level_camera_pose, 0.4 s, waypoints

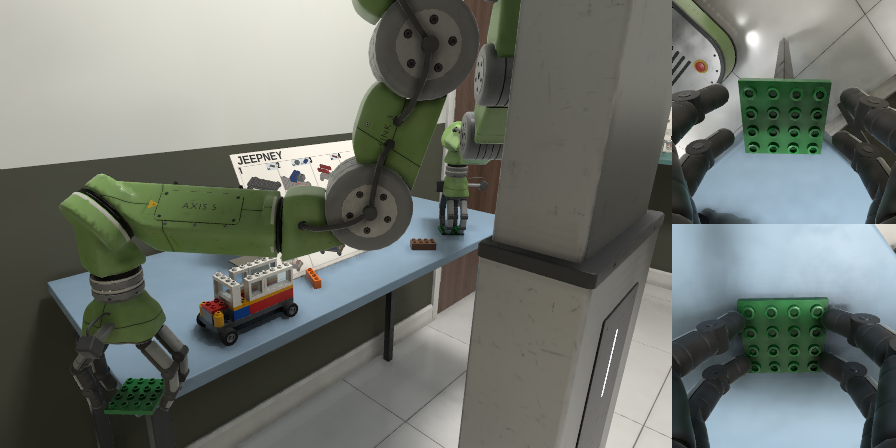R 339 394 1193, 0 100 1, -3 1 -100, 52, tips 18 -34 147, 18 34 147, -18 34 147, -18 -34 147. L -271 398 486, 0 100 0, -100 0 2, 76, tips 18 46 146, 18 -46 146, -18 -46 147, -18 46 147. Base. Camera 413, 0 31 95, 100 0 0
R585598548500600501497501400052t500500500i500500500m500500500r500500500 L432599372500600500400500502076t500500500i500500500m500500500r500500500 B500500500

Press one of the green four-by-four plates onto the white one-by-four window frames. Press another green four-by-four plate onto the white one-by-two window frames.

R585599548500600500498500400050t501501500i500499500r500500501 L432600371500600500400500502077t500501500
